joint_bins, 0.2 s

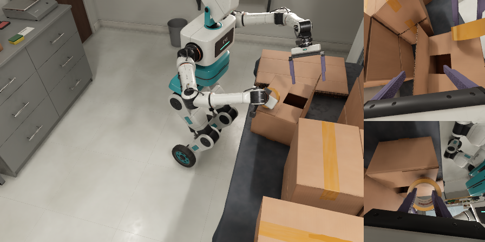R joints 86 54 -72 76 -47 86 126, 511 -190 236, -7 78 -62, -98 8 20, 49. L joints 103 14 -79 67 -91 73 -27, 638 -21 285, 42 -38 -82, -90 -22 -36, 128. Torso joints 250. Base. Camera 861 -1326 1248, -44 54 -71, 81 58 -6

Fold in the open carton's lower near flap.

128 128 128 128 128 128 128 160 122 131 126 134 130 129 129 255 128 128 128 128
